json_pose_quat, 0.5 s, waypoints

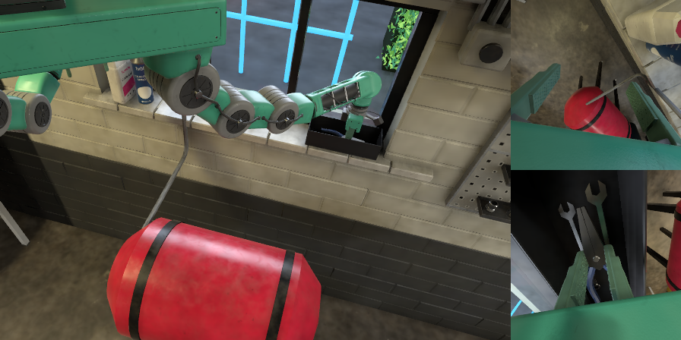R 131 -856 23, 0 0 -100, -79 62 0, 25. L 547 -57 217, 0 0 -100, 0 -100 0, 104. Base. Camera -645 -82 937, 60 -32 -73, -40 -91 7
{"right": {"position": [0.131, -0.856, 0.023], "rotation": [0.001, 0.438, -0.899, -0.002], "gripper": 0.025}, "left": {"position": [0.547, -0.057, 0.217], "rotation": [0.000, 1.000, 0.000, 0.000], "gripper": 0.104}, "base": [0.000, 0.000, 0.000]}

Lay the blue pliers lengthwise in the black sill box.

{"right": {"position": [0.132, -0.857, 0.008], "rotation": [-0.002, 0.438, -0.899, 0.001], "gripper": 0.001}}
